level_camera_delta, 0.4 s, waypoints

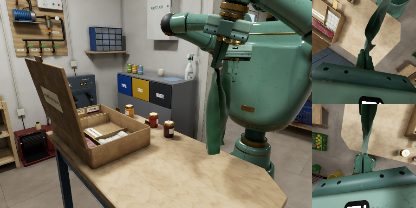R 280 125 728, -12 94 -33, -93 1 37, 2. L 171 56 572, -17 97 15, 86 22 -45, 2. Base. Camera 438, 0 30 95, 100 -1 0

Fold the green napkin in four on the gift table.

R517486496521525496498 L492518498488517504499
